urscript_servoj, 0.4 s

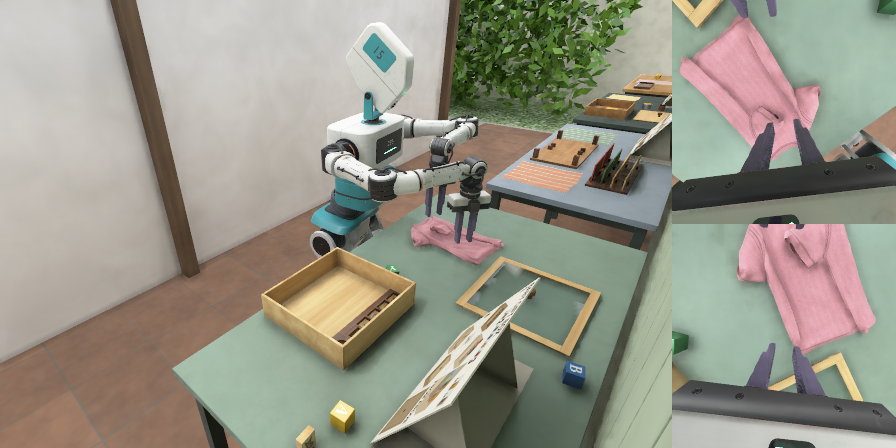R joints 92 29 -87 82 91 -94 -82, 525 -147 96, 0 0 -100, 70 72 0, 32. L joints 98 8 -90 99 98 -90 53, 368 -37 108, 0 0 -100, -62 -78 0, 36. Torso joints 297. Base. Camera 860 -1332 801, -52 70 -48, 81 59 -3
servoj([1.6026, 0.5078, -1.5141, 1.4364, 1.5873, -1.6474, -1.4395]) # right
rq_move(191) # right
servoj([1.7024, 0.1365, -1.5647, 1.7360, 1.7047, -1.5741, 0.9307]) # left
rq_move(184) # left
set_torso([0.297])
set_base([0.000, 0.000, 0.0000])

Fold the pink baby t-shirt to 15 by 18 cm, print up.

servoj([1.5723, 0.4697, -1.5156, 1.3826, 1.5618, -1.6200, -1.6913]) # right
servoj([1.6897, -0.0066, -1.5838, 1.6262, 1.6940, -1.5543, 1.2117]) # left
set_base([0.000, 0.000, 0.0004])
